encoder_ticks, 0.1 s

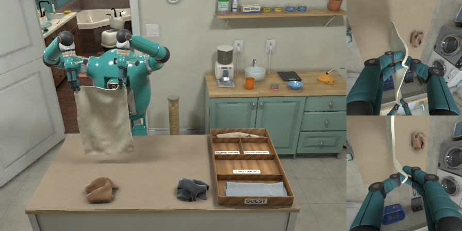R joints 122 45 -59 59 94 -106 45, 580 -112 1259, 26 12 -96, 97 -2 26, 0, tips 0 -5 146, 12 5 148, -12 5 146. L joints 123 45 -61 58 -85 105 44, 582 108 1261, 26 -13 -96, 97 1 26, 0, tips 0 7 143, 12 -8 145, -12 -6 144. Torso joints 464. Base. Camera 2011 377 1878, -87 -1 -48, 0 100 -3
3433,2558,1375,2721,3113,842,2558,0,0,-5,146,12,5,148,-12,5,146,3443,2555,1359,2709,1080,3243,2549,0,0,7,143,12,-8,145,-12,-6,144,464,0,0,2048

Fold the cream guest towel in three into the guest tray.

3433,2558,1375,2722,3113,842,2558,0,0,21,130,12,-16,136,-12,-14,137,3444,2555,1359,2709,1080,3243,2549,0,0,-10,133,12,7,138,-12,6,138,464,0,0,2048
